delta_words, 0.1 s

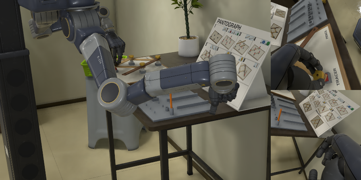R 203 495 1233, -8 95 30, 33 -26 91, 16, tips 18 25 107, 17 68 108, 6 43 74, -10 40 66, -22 39 60. L -134 563 2052, 0 100 0, -55 0 84, 15, tips 16 -31 124, 24 -60 126, 5 -62 125, -10 -43 55, -22 -42 51. Base. Camera 629, -2 33 94, 100 6 0

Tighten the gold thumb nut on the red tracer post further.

R open 1t500500500i500500500m500500500r500500499l500501500 L right 1 tipaway 0 close 13t499500500i500499500m500500501r500500500l501501501
